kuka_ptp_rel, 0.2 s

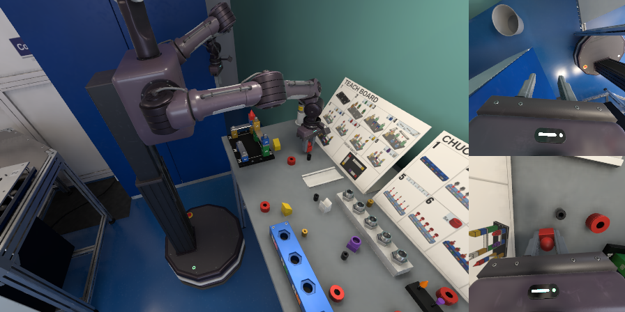R joints 93 4 -125 51 -63 24 36, 612 -92 30, -1 0 -100, -97 -26 0, 27. L joints 114 4 107 108 65 18 -48, 323 534 142, -1 0 -100, -43 -90 0, 46. Torso joints 795. Base. Camera 180 -795 707, 10 74 -66, 97 -22 -11

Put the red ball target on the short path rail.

R: PTP_REL {A1 3.01, A2 1.00, A3 1.30, A4 2.22, A5 -2.41, A6 0.64, A7 -0.03}
R: GRIP(0.0)
